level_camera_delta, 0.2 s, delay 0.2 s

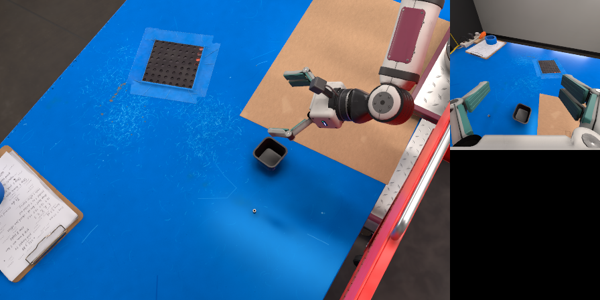R 66 1045 628, -81 49 32, 33 -7 94, 120. Camera 1335, -4 89 45, 100 5 0

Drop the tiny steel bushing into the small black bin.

R485546467501471480477
